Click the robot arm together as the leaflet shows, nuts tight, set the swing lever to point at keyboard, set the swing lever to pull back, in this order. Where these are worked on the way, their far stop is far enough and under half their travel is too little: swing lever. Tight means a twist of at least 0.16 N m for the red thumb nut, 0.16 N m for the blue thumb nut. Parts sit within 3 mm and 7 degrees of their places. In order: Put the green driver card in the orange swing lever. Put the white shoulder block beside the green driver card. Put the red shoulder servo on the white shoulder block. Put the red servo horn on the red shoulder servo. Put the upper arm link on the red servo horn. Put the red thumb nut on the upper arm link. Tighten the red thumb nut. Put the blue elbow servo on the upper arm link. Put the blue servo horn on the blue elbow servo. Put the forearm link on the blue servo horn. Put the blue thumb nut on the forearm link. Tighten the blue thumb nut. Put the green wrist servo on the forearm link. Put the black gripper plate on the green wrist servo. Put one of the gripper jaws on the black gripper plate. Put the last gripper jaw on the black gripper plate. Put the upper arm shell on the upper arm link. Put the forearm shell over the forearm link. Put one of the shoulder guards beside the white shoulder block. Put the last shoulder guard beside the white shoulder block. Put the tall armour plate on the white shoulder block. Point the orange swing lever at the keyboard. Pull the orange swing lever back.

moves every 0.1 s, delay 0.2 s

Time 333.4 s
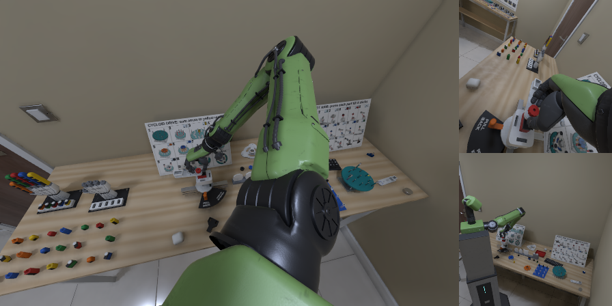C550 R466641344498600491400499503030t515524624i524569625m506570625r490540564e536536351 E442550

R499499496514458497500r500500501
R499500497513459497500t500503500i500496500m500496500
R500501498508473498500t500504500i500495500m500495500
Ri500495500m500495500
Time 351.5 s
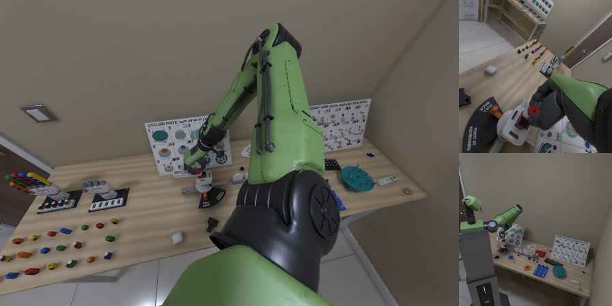C550 R465641343504600501401504483017t514529624i524560626m506562625r490541558e531533351 E442550

Rt503509498i499495498m500496498r500501499
Rt501503499i500498499m500499499
Rt499499500i501500500m500501500r500499501
Rt499498500i500502500m500502500
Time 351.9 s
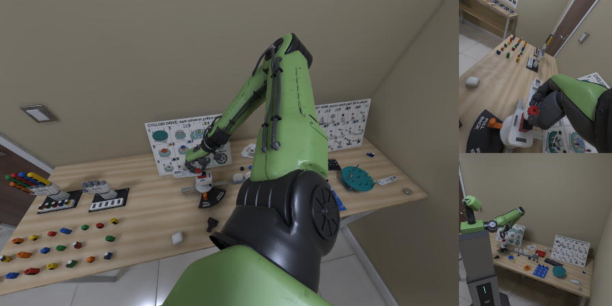C550 R466641344500600493400500503017t515529624i524561626m507562625r490542557e535536351 E442550

Rt499497500i500503500m500504500
Rt500496500i499504500m500505500
Rt501496500i499508500m500506501r500500504
Rt501499501r500499506
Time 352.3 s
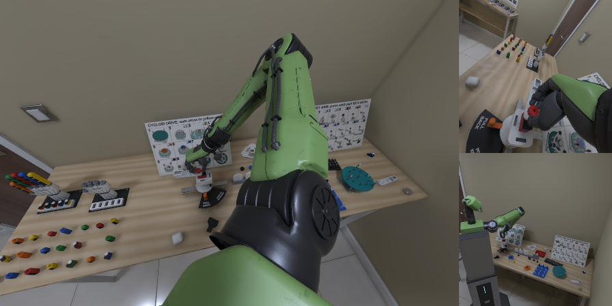C550 R466641344500600493400500503023t514526624i525563626m507565624r490541558e535536351 E442550

Rt501500500i500504499r500499506
Ri500501500r500500504
R500499499501497499500
R500499498506483498500r500500502
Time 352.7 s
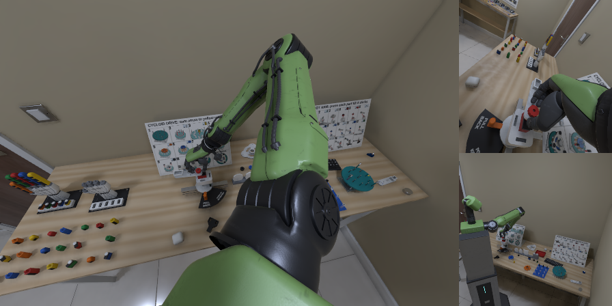C550 R466641344500600493400500503031t515524624i524570625m507570625r490540564e535536351 E442550

R499498498510467498500i500499500r500500501
R499499497512458497500
R499500497512459497500
R500500498508473498500
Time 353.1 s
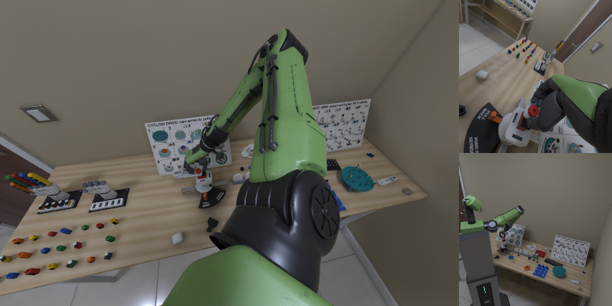C550 R466640343502600503404503472031t515524624i524570626m507570625r490540566e527531351 E442550

hold
R501500500
hold
hold
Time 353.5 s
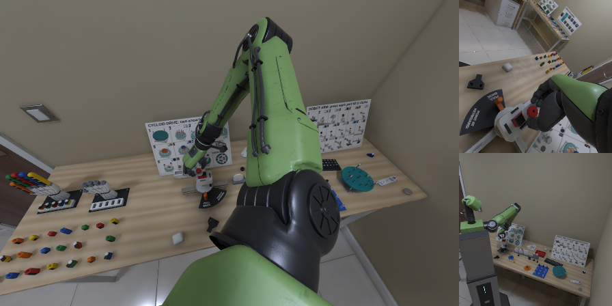C550 R466641343502599514418510444031t515524624i524570626m507570625r490540566e521529351 E442550

hold
R500501500t500503501i500495500m500496500
Rt500504501i500494500m500495500
Rt500505500i500494500m500495500
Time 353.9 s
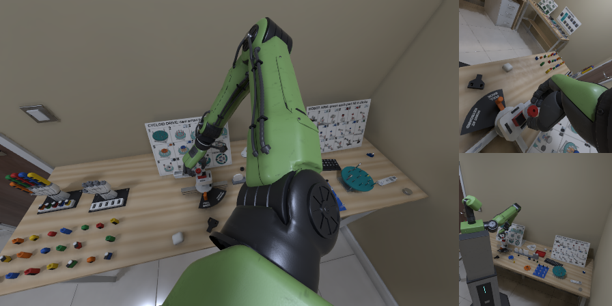C550 R466641343502599514417510444031t515524624i524569626m507570625r490540566e521529351 E442550

Rt500506500i500494500m500495500
Rt500506500i500494500m500495500
Rt500501499i500498499m500499499
R500500501t501507497i499496498m500497498r500500499
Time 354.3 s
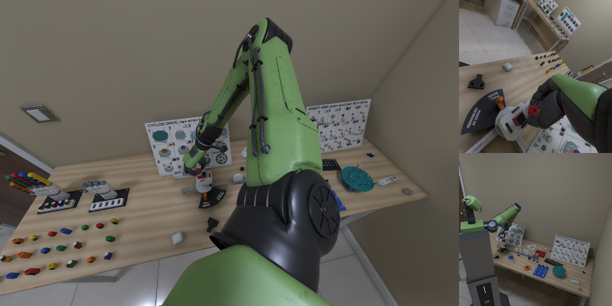C550 R466641343502599514417510444020t515529625i524563626m507564626r490540566e521529351 E442550

Rt501513496i499494498m499495498r500500497
R500500500499502500500t501515496i498492498m499493498
R499500500497512500500t501513496i498491497r500500497
R499501501495523501500t501513496m500493497r500500497
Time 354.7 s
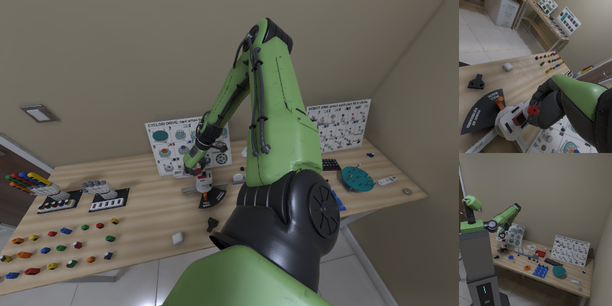C550 R466641343502599513417509445018t515530624i524563626m506563625r490540564e522529351 E442550

R500501502493528502500t501514496
R500500502492529502500r500500497
R500500503490529503500
R500500503490527503500t503514496r500501497
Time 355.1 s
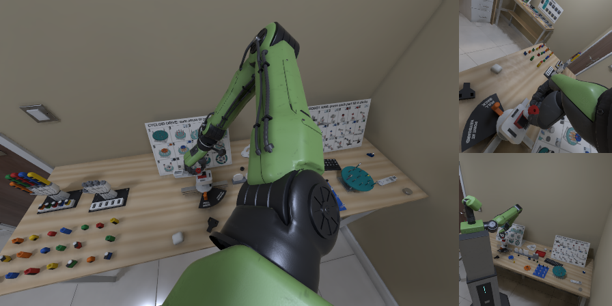C550 R466641343504600504404505473017t514530624i524562625m506563625r490540561e529532351 E442550

R501500502493517502500
R500500501498506501500t502511497i499494498m500495498
Rt500503499i500498499m500498499r500499501
Rt499499500i500501500m500501500
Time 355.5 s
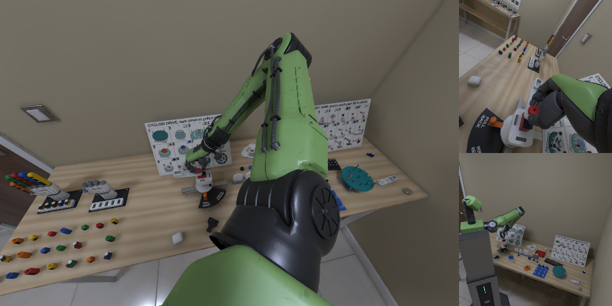C550 R466641344500600492400500503017t515531624i524562625m506563625r490541557e535536351 E442550

Rt499498500i500502500m500502500
Rt500497500i500503500m500503500
Rt500496500i500504500m500504500
Rt500496500i500505500m500505500r500500504
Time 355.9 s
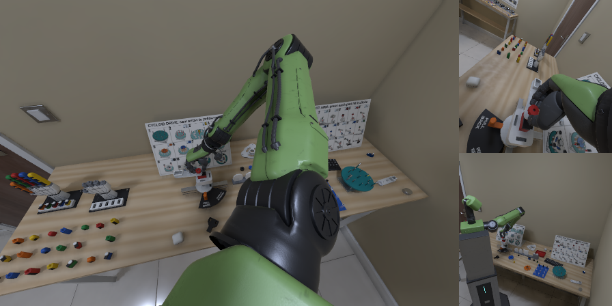C550 R466641344500600493400500503022t514528624i524564625m506565625r490540558e535536351 E442550

Rr500500505
Rt501499500r500500505
Rr500500504
R500500499501497500500
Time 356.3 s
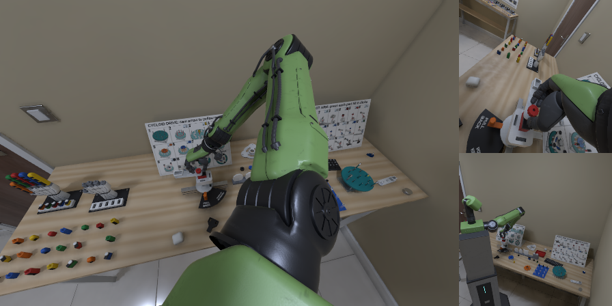C550 R466641344500600493400500503030t514524624i524569625m506570625r490540563e535536351 E442550

R499500499505483499500
R499499498511468498500
R499499497513459497500
R500499497512459496500t500503500i500495500m500496500
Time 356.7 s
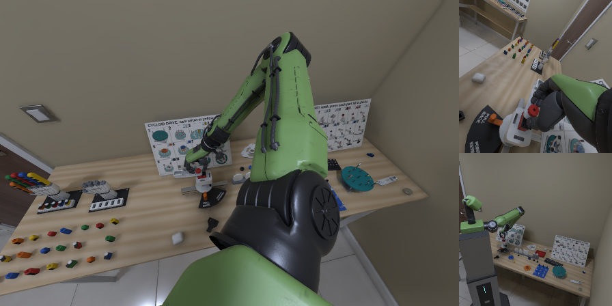C550 R466640344502600501402502480031t515524624i524569625m506570625r490540566e531533351 E442550

R500500498508473497500t500504500
R500500499503489499500i500494500m500495500
Rt500503500i500494500m500495500
Rt500503500i500494500m500495500
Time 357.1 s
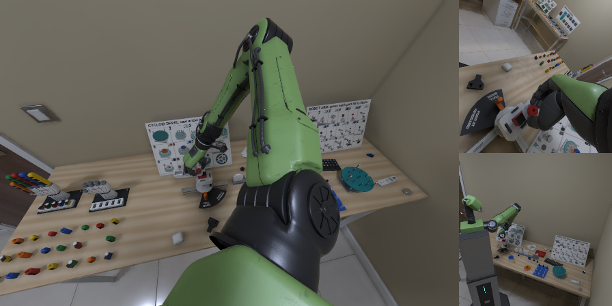C550 R466641343503599514418510444023t515527624i524564626m506566625r490540566e522529351 E442550

Rt500503500i499499499m500499500
Rt500499500i499496499
Rt500505499i499494499m500497499
Rt501511497i499492498m500494498r500500497
